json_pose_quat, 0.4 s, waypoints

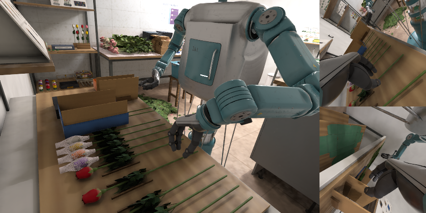R 318 -225 889, 97 0 -26, -1 100 -4, 29, tips 15 24 124, 21 68 125, 4 69 125. L 476 313 892, 17 0 -99, -3 100 -1, 21, tips 15 -29 124, 21 -64 125, 4 -65 125. Base. Camera 767 604 1219, -51 -74 -43, -84 54 7
{"right": {"position": [0.318, -0.225, 0.889], "rotation": [0.610, -0.016, 0.792, -0.014], "gripper": 0.029, "thumb": [0.015, 0.024, 0.124], "index": [0.021, 0.068, 0.125], "middle": [0.004, 0.069, 0.125]}, "left": {"position": [0.476, 0.313, 0.892], "rotation": [0.087, -0.013, 0.996, -0.002], "gripper": 0.021, "thumb": [0.015, -0.029, 0.124], "index": [0.021, -0.064, 0.125], "middle": [0.004, -0.065, 0.125]}, "base": [0.000, 0.000, 0.000]}

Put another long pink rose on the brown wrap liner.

{"left": {"position": [0.479, 0.366, 0.871], "rotation": [0.068, -0.013, 0.998, 0.003], "gripper": 0.022, "index": [0.021, -0.065, 0.125]}}
